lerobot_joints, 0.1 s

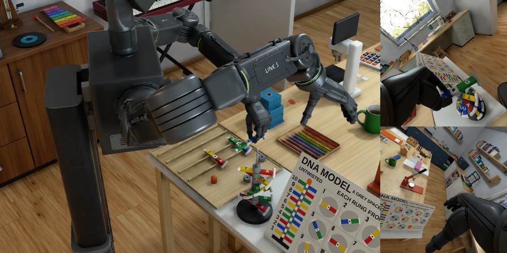R joints -7 126 25 120 102 -56 48, 462 -274 607, 0 0 -100, 100 0 0, 81, tips 13 -10 103, 18 89 104, 3 89 105, -11 90 102, -24 88 86. L joints 67 54 -91 116 77 -42 -4, 417 98 284, -10 -3 -99, -41 91 1, 4, tips 13 -26 104, 13 -47 105, 6 -38 53, -9 -35 47, -18 -35 42. Torso joints 900. Base. Camera 28 -1148 1266, 12 80 -58, 98 -18 -4
{"right_j1.pos": -6.9, "right_j2.pos": 126.4, "right_j3.pos": 24.6, "right_j4.pos": 120.3, "right_j5.pos": 101.9, "right_j6.pos": -56.5, "right_j7.pos": 47.9, "right_grip.pos": 100, "right_thumb_x.pos": 12.6, "right_thumb_y.pos": -10.3, "right_thumb_z.pos": 103.3, "right_index_x.pos": 17.7, "right_index_y.pos": 89.0, "right_index_z.pos": 104.3, "right_middle_x.pos": 3.3, "right_middle_y.pos": 89.5, "right_middle_z.pos": 105.3, "right_ring_x.pos": -10.5, "right_ring_y.pos": 89.9, "right_ring_z.pos": 102.2, "right_little_x.pos": -23.7, "right_little_y.pos": 87.8, "right_little_z.pos": 85.8, "left_j1.pos": 67.0, "left_j2.pos": 54.0, "left_j3.pos": -91.4, "left_j4.pos": 116.1, "left_j5.pos": 77.2, "left_j6.pos": -42.0, "left_j7.pos": -4.0, "left_grip.pos": 5, "left_thumb_x.pos": 12.6, "left_thumb_y.pos": -25.5, "left_thumb_z.pos": 104.4, "left_index_x.pos": 13.4, "left_index_y.pos": -46.9, "left_index_z.pos": 105.4, "left_middle_x.pos": 5.7, "left_middle_y.pos": -37.9, "left_middle_z.pos": 52.7, "left_ring_x.pos": -8.7, "left_ring_y.pos": -34.8, "left_ring_z.pos": 47.2, "left_little_x.pos": -18.3, "left_little_y.pos": -35.0, "left_little_z.pos": 42.5, "t1.pos": 900.1, "forward.pos": 0.0, "left.pos": 0.0, "turn_left.pos": 0.0}

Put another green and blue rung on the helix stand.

{"right_j1.pos": -6.6, "right_j2.pos": 126.3, "right_j3.pos": 24.6, "right_j4.pos": 120.5, "right_j5.pos": 102.0, "right_j6.pos": -56.6, "right_j7.pos": 48.0, "right_grip.pos": 100, "right_thumb_x.pos": 12.5, "right_thumb_y.pos": -10.3, "right_thumb_z.pos": 103.3, "right_index_x.pos": 17.8, "right_index_y.pos": 89.0, "right_index_z.pos": 104.3, "right_middle_x.pos": 3.3, "right_middle_y.pos": 89.5, "right_middle_z.pos": 105.3, "right_ring_x.pos": -10.6, "right_ring_y.pos": 89.9, "right_ring_z.pos": 102.2, "right_little_x.pos": -23.7, "right_little_y.pos": 87.8, "right_little_z.pos": 85.8, "left_j1.pos": 69.0, "left_j2.pos": 46.9, "left_j3.pos": -90.7, "left_j4.pos": 108.4, "left_j5.pos": 87.0, "left_j6.pos": -44.7, "left_j7.pos": -16.6, "left_grip.pos": 0, "left_thumb_x.pos": 14.4, "left_thumb_y.pos": -38.4, "left_thumb_z.pos": 100.3, "left_index_x.pos": 15.5, "left_index_y.pos": -34.3, "left_index_z.pos": 100.5, "left_middle_x.pos": 5.7, "left_middle_y.pos": -37.8, "left_middle_z.pos": 52.5, "left_ring_x.pos": -8.9, "left_ring_y.pos": -35.0, "left_ring_z.pos": 47.2, "left_little_x.pos": -18.0, "left_little_y.pos": -35.1, "left_little_z.pos": 42.3, "t1.pos": 900.2, "forward.pos": 0.1, "left.pos": -0.1, "turn_left.pos": 0.0}
